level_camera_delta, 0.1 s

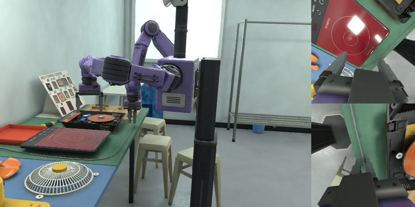R -119 464 1579, 0 100 0, -99 0 11, 18. L -299 333 1297, 0 100 0, 95 0 30, 94. Base. Camera 510, 1 22 98, 100 -4 0

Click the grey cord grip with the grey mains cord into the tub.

R501523500500502500500 L500500500 B500500500
